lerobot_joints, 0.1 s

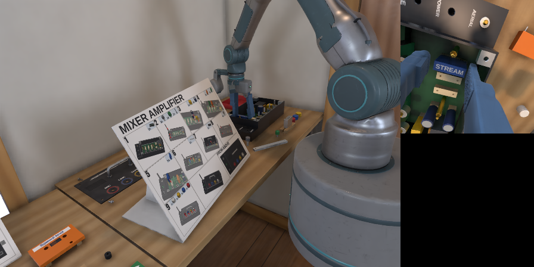R joints 24 36 108 0 35 64, 509 -217 857, 0 0 -100, 100 2 0, 58. Torso joints 160. Base. Camera -46 691 1282, 58 -69 -43, -78 -62 -7
{"j1.pos": 24.5, "j2.pos": 36.4, "j3.pos": 108.0, "j4.pos": 0.3, "j5.pos": 35.5, "j6.pos": 63.9, "grip.pos": 64, "t1.pos": 159.7, "forward.pos": 0.0, "left.pos": 0.0, "turn_left.pos": 0.0}

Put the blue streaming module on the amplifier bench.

{"j1.pos": 24.5, "j2.pos": 37.3, "j3.pos": 108.2, "j4.pos": 0.3, "j5.pos": 34.3, "j6.pos": 63.8, "grip.pos": 64, "t1.pos": 159.8, "forward.pos": 0.0, "left.pos": 0.0, "turn_left.pos": 0.0}
